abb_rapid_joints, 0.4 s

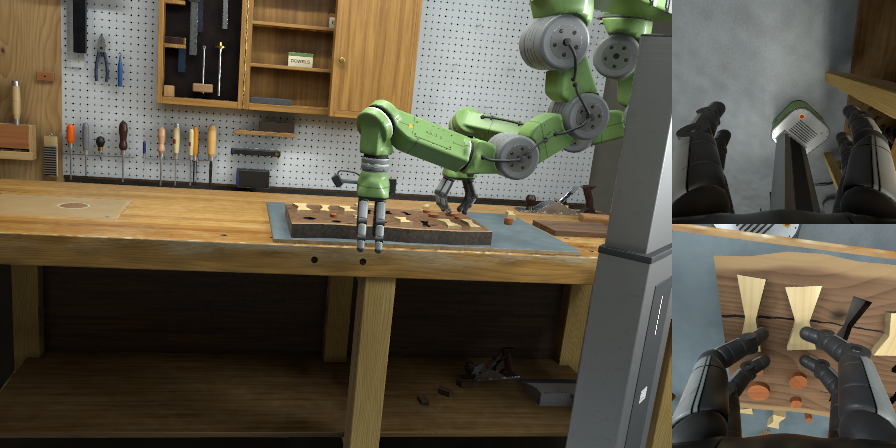R joints -15 -32 89 39 40 -118 -2, 448 -97 968, 0 -1 -100, 54 84 0, 34, tips 18 -24 147, 18 26 147, -18 26 146, -18 -25 147. L joints 51 -29 72 63 51 -136 131, 310 480 982, -1 0 -100, 65 -76 0, 126, tips 18 74 147, 18 -74 147, -18 -74 147, -18 74 147. Torso joints 841. Base. Camera -543 1576 1315, 64 -74 -22, -74 -67 8
T_ROB_R: MoveAbsJ [-15.4,-31.9,88.6,39.5,39.5,-118.2,-2.0], vmax, fine, tool0;
T_ROB_R: g_MoveTo 33.5;
T_ROB_R: Set_thumb [18.4,-23.9,146.6];
T_ROB_R: Set_index [18.4,25.6,146.6];
T_ROB_R: Set_middle [-18.4,26.4,146.3];
T_ROB_R: Set_ring [-18.4,-25.1,146.5];
T_ROB_L: MoveAbsJ [50.7,-28.7,72.2,63.1,50.7,-135.7,130.9], vmax, fine, tool0;
T_ROB_L: g_MoveTo 126.1;
T_ROB_L: Set_thumb [18.4,74.0,146.6];
T_ROB_L: Set_index [18.4,-74.1,146.5];
T_ROB_L: Set_middle [-18.4,-74.1,146.5];
T_ROB_L: Set_ring [-18.4,74.1,146.5];
Set_torso [841.1];
Set_base [0.0,0.0,0.0];

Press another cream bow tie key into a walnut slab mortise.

T_ROB_R: MoveAbsJ [1.0,-32.4,88.4,41.0,40.0,-119.4,-11.9], vmax, fine, tool0;
T_ROB_R: g_MoveTo 32.3;
T_ROB_R: Set_thumb [18.4,-24.6,146.5];
T_ROB_R: Set_index [18.4,24.2,146.5];
T_ROB_R: Set_middle [-18.4,24.2,146.3];
T_ROB_R: Set_ring [-18.4,-24.1,146.5];
T_ROB_L: MoveAbsJ [50.7,-28.7,72.1,63.0,50.7,-135.7,130.9], vmax, fine, tool0;
Set_base [0.1,0.1,0.0];
